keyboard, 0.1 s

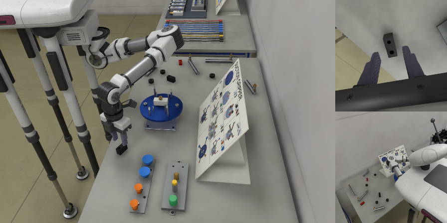R -226 754 757, 0 100 0, 82 0 -57, 40. Base. Camera 820, -3 63 77, 100 5 0

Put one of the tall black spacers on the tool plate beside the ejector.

> f7
